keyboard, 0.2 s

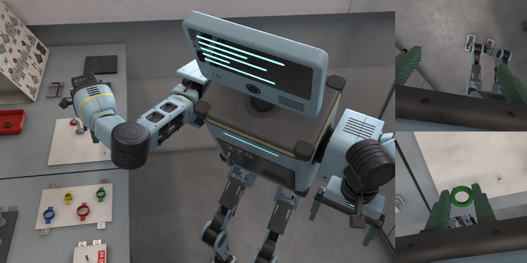R -324 875 952, 1 100 1, -15 0 99, 31. L 340 707 484, 0 100 0, -85 0 53, 110. Base. Camera 951, 2 66 75, 100 -3 0

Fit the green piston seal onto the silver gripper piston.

R> r1 x10
